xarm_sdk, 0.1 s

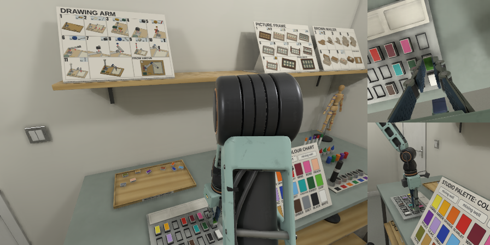R 400 -160 56, 11 -1 -99, 0 -100 1, 18. Base. Camera 8 105 666, 87 -30 -39, -33 -95 0
arm.set_servo_cartesian([400.2, -160.5, 56.0, 179.4, -6.2, 0.0])
arm.set_gripper_position(111)
base.move(0.0, 0.0, 0.0)

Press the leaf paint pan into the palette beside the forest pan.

arm.set_servo_cartesian([400.5, -159.5, 50.0, 179.3, -6.1, 0.0])
arm.set_gripper_position(52)
